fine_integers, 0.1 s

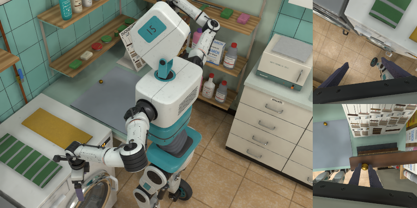R 384 -521 1141, 0 1 -100, -18 -98 0, 26. L 149 517 947, 0 0 -100, 64 -77 -1, 128. Base. Camera -519 990 2254, 38 -60 -71, -82 -57 5
38365,-52149,114087,-31233,2899,44,2608,14929,51745,94705,-29468,-10742,40,12800,0,0,0

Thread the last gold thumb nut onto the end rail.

38428,-52235,114087,-29727,10264,-2,2251,14948,51727,94694,-29467,-10749,47,12800,-5,-4,1
